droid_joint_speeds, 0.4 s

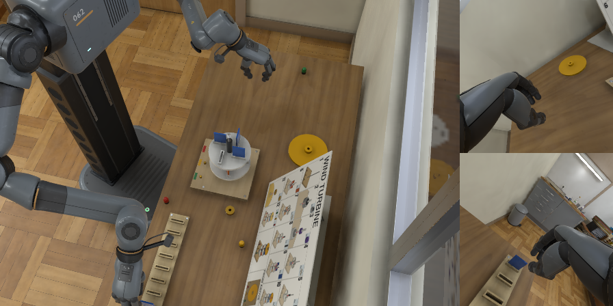R joints 11 58 -37 95 11 -81 107, 528 -473 96, 4 -11 -99, 37 -92 12, 12, tips 17 32 123, 25 61 125, 6 61 125, -13 40 67. L joints -13 40 -28 132 -8 -83 68, 434 262 155, 3 1 -100, -89 -46 -3, 28, tips 16 -24 124, 26 -69 124, 6 -69 124, -13 -40 66. Torso joints 756. Base. Camera 904 -566 1337, -29 40 -87, 84 55 -2

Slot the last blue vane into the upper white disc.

[0.13, -0.20, -0.13, -0.33, -0.12, 0.13, 0.04, 0.87, 0.000, 0.000, 0.000, 0.000, 0.000, 0.000, 0.000, 0.000, 0.000, 0.000, 0.000, 0.000, -0.01, 0.00, 0.00, 0.00, 0.00, 0.00, 0.00, 0.70, 0.000, 0.000, 0.000, 0.000, 0.000, 0.000, 0.000, 0.000, 0.000, 0.000, 0.000, 0.000, 0.000, 0.000, 0.000, 0.000]
